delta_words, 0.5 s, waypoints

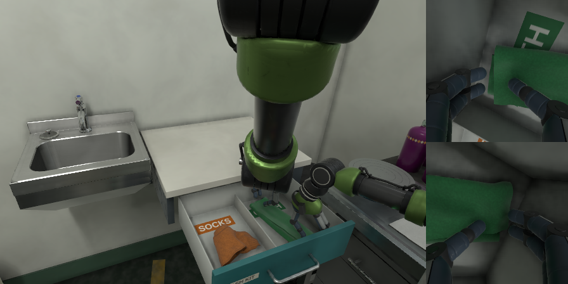R 332 629 597, 24 95 -20, 76 -31 -57, 29, tips 0 -24 146, 12 22 146, -12 22 146. L 207 629 772, -18 95 25, 55 31 -77, 28, tips 0 23 145, 12 -22 146, -12 -22 147. Base. Camera 1337, 2 46 89, 100 -4 0

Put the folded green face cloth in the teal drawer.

R right 7 up 87 near 12 tipleft 1 close 1t500500499i500500500m500500500 L right 7 up 87 near 20 tipaway 0 open 1i500498500m500499500 B501500500
